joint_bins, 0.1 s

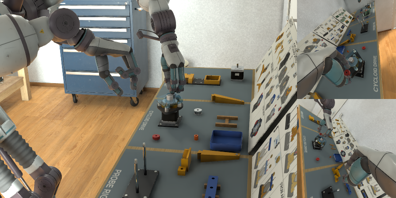R joints 88 86 -50 130 78 -52 3, 615 -334 258, 32 -6 -95, 73 65 20, 11, tips 22 36 153, 23 81 155, 9 54 92. L joints 155 31 -146 114 101 -13 15, 681 59 115, -1 0 -100, -60 80 1, 28, tips 22 -34 153, 34 -82 155, 9 -82 154. Torso joints 441. Base. Camera 950 -1467 691, -21 90 -37, 98 22 -4

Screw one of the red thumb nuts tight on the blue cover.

128 128 128 128 129 128 127 25 128 128 128 128 128 128 128 128 128 127 130 131 131 101 121 161 59 128 128 128 128 128 128 128 128 128 127 128 128 128
